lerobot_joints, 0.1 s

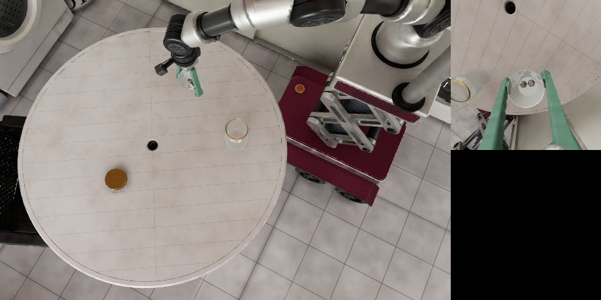R joints -50 57 -26 79 30 49 123, 552 365 894, 1 3 -100, 95 -31 0, 69. Torso joints 242. Camera 221 745 1931, 12 -22 -97, -89 -46 -1
{"j1.pos": -50.0, "j2.pos": 56.8, "j3.pos": -26.2, "j4.pos": 78.7, "j5.pos": 29.9, "j6.pos": 49.0, "j7.pos": 122.9, "grip.pos": 72, "t1.pos": 242.4}

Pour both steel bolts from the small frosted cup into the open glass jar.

{"j1.pos": -53.2, "j2.pos": 57.1, "j3.pos": -27.6, "j4.pos": 77.3, "j5.pos": 24.9, "j6.pos": 53.4, "j7.pos": 121.5, "grip.pos": 54, "t1.pos": 242.4}
